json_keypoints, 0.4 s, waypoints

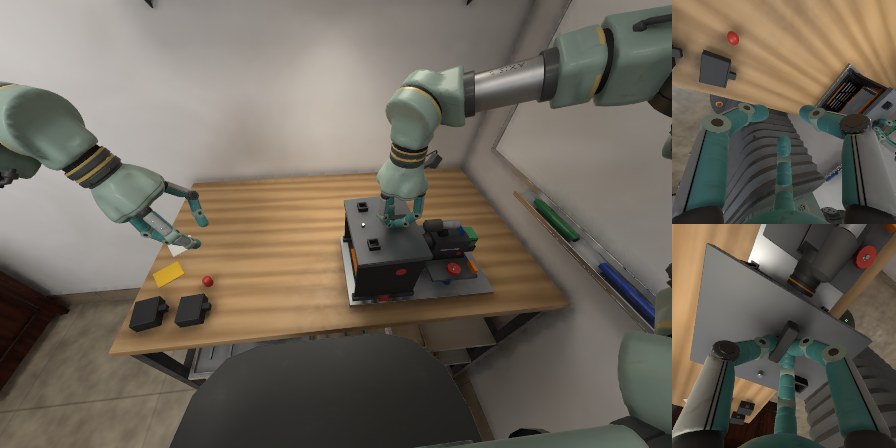R 466 -167 965, 0 -1 -100, -100 0 0, 7, tips 0 -16 145, 7 7 143, -3 7 145. L 434 232 1001, 0 -42 -91, 87 -45 21, 42, tips 0 29 146, 25 -14 146, -25 -15 147. Base. Head -6 46. Camera 106 -7 1342, 69 -7 -72, -10 -100 0
{"right": {"points": [466.7, -166.4, 1085.5, 479.6, -167.2, 965.4, 452.9, -167.3, 965.5], "thumb": [0.0, -16.4, 145.4], "index": [6.9, 7.2, 142.8], "middle": [-3.1, 7.1, 145.2]}, "left": {"points": [433.8, 282.0, 1110.0, 461.2, 217.8, 1007.6, 407.6, 245.4, 994.5], "thumb": [0.0, 28.7, 146.3], "index": [25.1, -14.4, 146.3], "middle": [-24.9, -14.8, 146.6]}, "base": [0.0, 0.0, 0.000], "head": [-0.100, 0.798]}

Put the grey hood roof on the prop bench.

{"right": {"points": [472.6, -169.5, 1113.9, 496.4, -170.3, 993.8, 447.8, -168.2, 994.0], "thumb": [0.0, 12.5, 126.6], "index": [-19.8, -11.7, 118.0], "middle": [27.3, -16.0, 112.4]}, "left": {"points": [434.0, 281.6, 1110.0, 461.4, 217.5, 1007.6, 407.7, 245.2, 994.5], "thumb": [0.0, 29.5, 146.3], "index": [25.4, -14.5, 146.4], "middle": [-24.7, -15.1, 146.5]}}
